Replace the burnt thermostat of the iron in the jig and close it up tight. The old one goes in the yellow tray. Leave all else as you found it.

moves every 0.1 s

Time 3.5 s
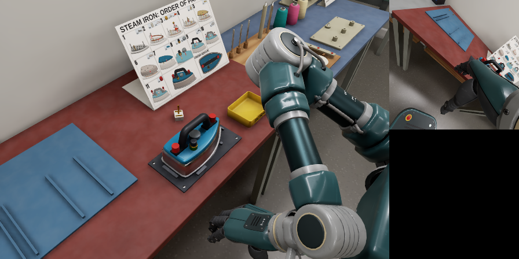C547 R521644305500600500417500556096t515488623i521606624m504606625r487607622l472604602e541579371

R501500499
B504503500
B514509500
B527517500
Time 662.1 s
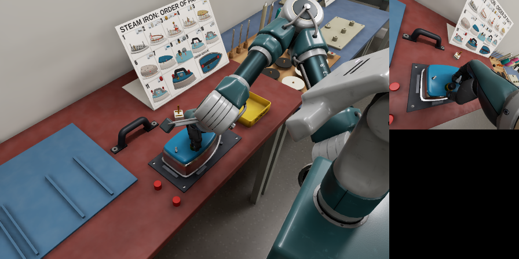C547 R500651383500600500474500597017t515524625i516569626m506544574r490541565l479539560e562583417

R500499499500518499500
R500500499500518500500
R501501499500518500500e486489492
R501500499500518500500e487484489
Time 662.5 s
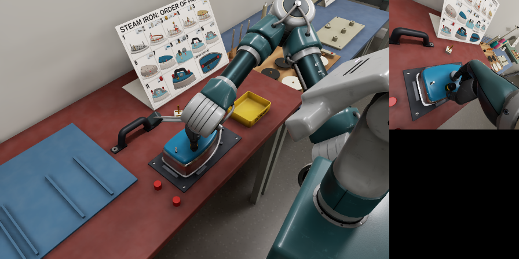C547 R500651383500600499501501600016t515524625i516568626m506544574r490541565l479539560e555579414

R501500498500519500500i499502500
R501500498500519500500e489495492
R500500499500518499500i499502500e491491490
R500499499500518499500i499503500e491488489
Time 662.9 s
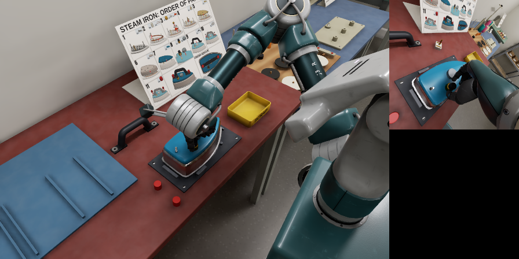C547 R500651383500600499529501596016t515524625i515568625m506544574r490541565l479539560e550575410

R500499499500518500500
R500500499500518500500
R501500499500518500500i500499500
R500499498500518500500i500499500
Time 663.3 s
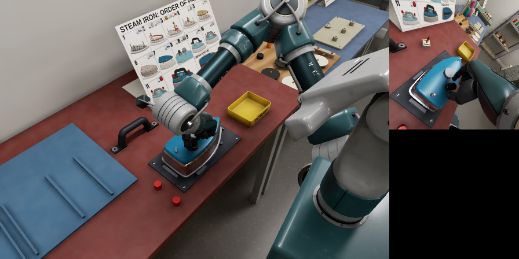C547 R500651383499600499554501584017t515524625i515570625m506544574r490541565l479539560e546573407

R500499498500516500500e495499496
R500500499500509500500
hold
hold
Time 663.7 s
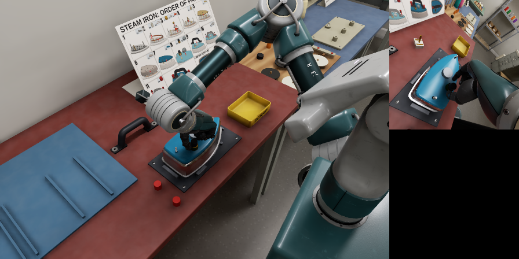C547 R500651383499600499563501578017t515524625i515569625m506544574r490541565l479539560e545573406

Rt500505500i500496500
Rt500506500i500495500
Rt500506500i500495500
Rt500505500i501495500
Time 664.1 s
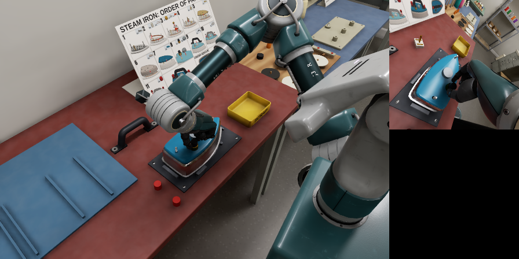C547 R500651383499600499563501578010t515529625i515565626m506544574r490541565l479539560e545573406

Rt500500499i501495500
Ri500495500
Ri500495500
Rt500504499i500497499
Rt501517496i502487495m500500498r500500498l500501498
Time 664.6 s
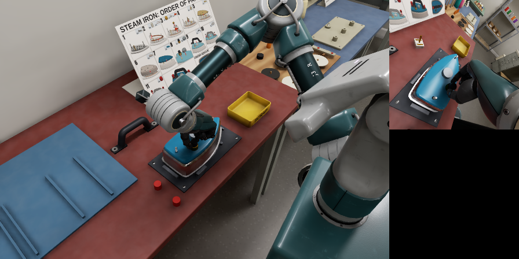C547 R500651383499600499563501578008t515529624i516560626m506544574r490541565l479539560e545573406

Rt502526491i504479490m500500497r500500497l501500497
Rt502527490i504477489m500500497l501500497
Rt502527490i504476489m500500497r500500497l501501497
Rt502523492i502480491m500500497r500500497l501500497
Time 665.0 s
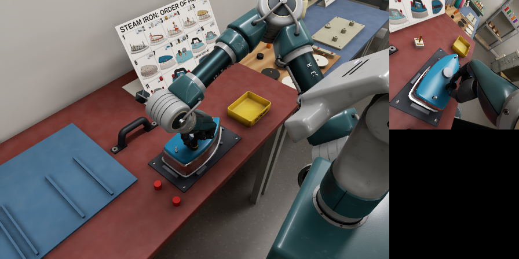C547 R500651383499600499563501578004t516532624i519558625m506544571r490541562l479539556e545573406

Rt502526490i501478490m500500497l500500498
Rt503529488i499476488m500500497r500500497l500500498
Rt506532485i497479488m500500497l500500498
Rt506531486i499476486m500500497r500501497l500501498
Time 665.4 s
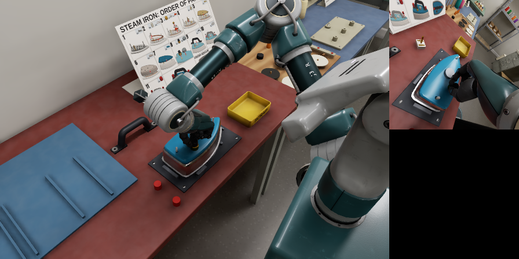C547 R498651383499600500563501578000t516540622i519549622m506544567r490541559l479539553e545573406

R505500496500500499500t503525487m500500497
Rl500501499
R505500496t499495503i497508504m500499510r500499509l500499507
Ri498506504
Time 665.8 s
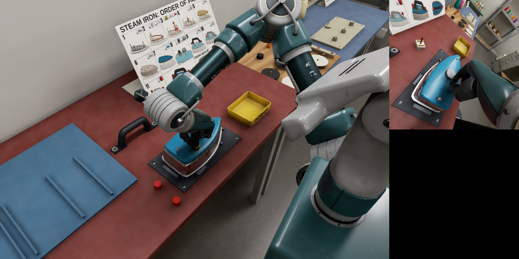C547 R499651383499600500563501577000t515539622i518549622m506543566r491541559l479540554e545573406

R501500498500500500500i498505504l500499506
Rt500499500i498503503
Rt501512497i500498499m500501500
Rt503526491i503485492m500500497r500500497l500501498
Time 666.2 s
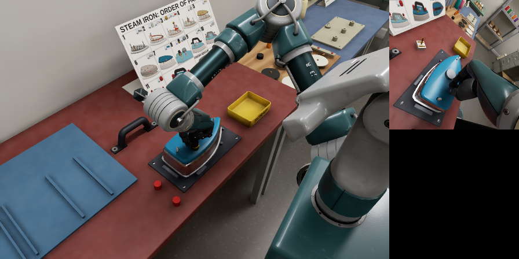C547 R498651384498600500563501577000t514536625i518547624m506543574r490540566l479539559e545573406

R503500497t504531487i504480488l501500497
Rt503520493i502490494r500500498l501500499
Rt501499499i499508500m500500501r500500501l500500501
Rt500485500i497521501m500500503r500500502l500500502
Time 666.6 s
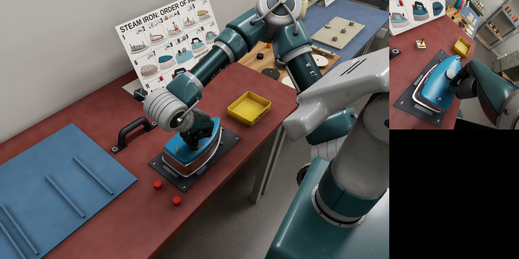C547 R498651384498600500563501577000t515539624i518550624m506543572r491540564l479539558e545573406

Rt500483500i497522501
Ri497523502r500500502l500500501
Rt500494500i499508500
Ri500501500
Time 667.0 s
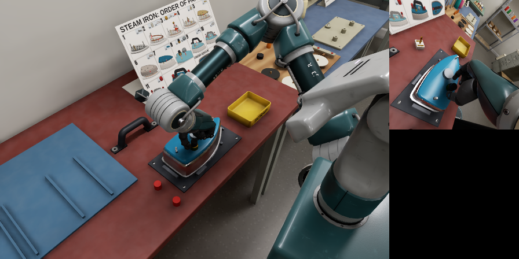C547 R499651383498600500563501577021t515523624i515574625m506543575r491540566l479539559e545573406

Ri500498500
hold
Ri500498500
hold
Ri500499500
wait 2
R503497497500499499500
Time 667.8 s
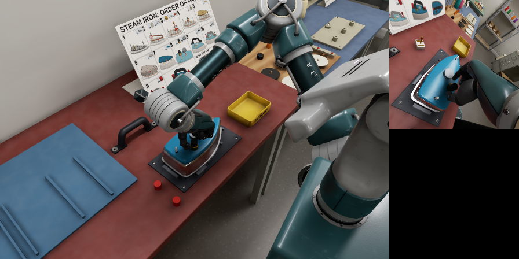C547 R499651383499600500563501577020t515522624i515571625m506543575r491540566l479539559e545573406

R505495496500497499500
R504491497500494499500
R502488500500492499500
R502489501500488500500e512490498
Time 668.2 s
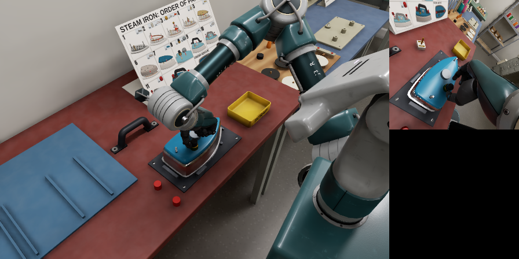C547 R500647383500600500557500582020t515522624i515571625m506543575r491540566l479539559e547572406

R502492502500484500500e514485495
R501494503500483500500
R501495503500483500500
R501497504500482500500
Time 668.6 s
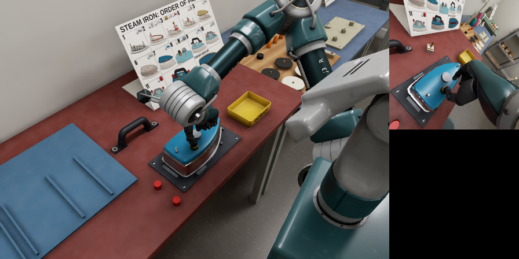C547 R501645384500600499535501594020t515522624i515571625m506543575r491540566l479539559e553568406

R501498503501482500500
R501498503501483500500
R502498503500483500500e518502506
R502498504500483500500
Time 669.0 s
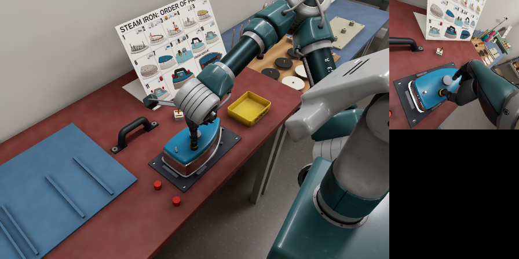C547 R501644387501600500509500600020t515522624i515571625m506543575r491540566l479539559e560569409

R502498504501483500500
R501498503500482500500
R501498503500482500500e521514512
R501498504500483500500
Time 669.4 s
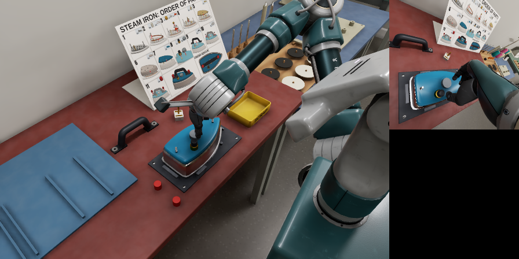C547 R502643389501600500482500598020t515522624i515571625m506543575r491540566l479539559e568573413

R501499504500483500500
R501499503500483501500
R501500502501483501500
R501501502501483500500
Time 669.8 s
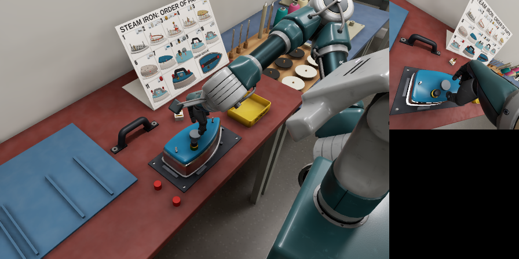C547 R502643391501600501457500591020t515522624i515571625m506543575r491540566l479539559e577578417

R501502502500483500500
R501504501500484500500
R501505500500487500500
R500505498500491500500
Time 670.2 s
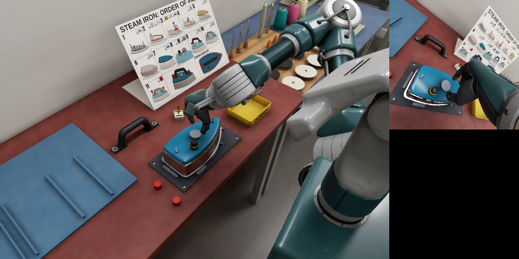C547 R502645392501600501438500578020t515522624i515571625m506543575r491540566l479539559e585584419

R500504498500494500500
R500501499500496500500
hold
hold
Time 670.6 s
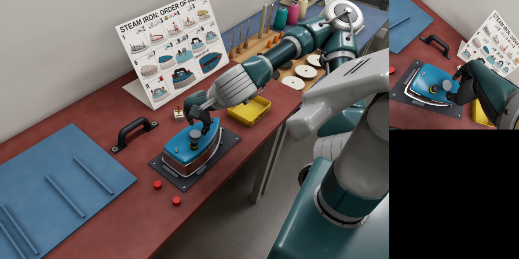C547 R502646392501600501433500574020t515522624i515571625m506543575r491540566l479539559e587586420

R500500498
hold
Rt500497501i500505501m500500504
Rt500486502i501514502m499503520
Rt500475501i503525501m498524542
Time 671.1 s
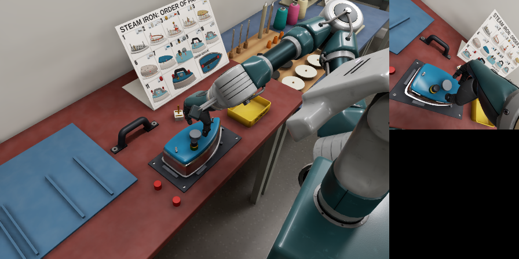C547 R502646392501600501433500574035t515513626i516582627m506544589r491540566l479539559e587586420

Rt500472498i505524499m497555544
Rt500480497i506518497m501552526
Ri506509497m502538506
hold
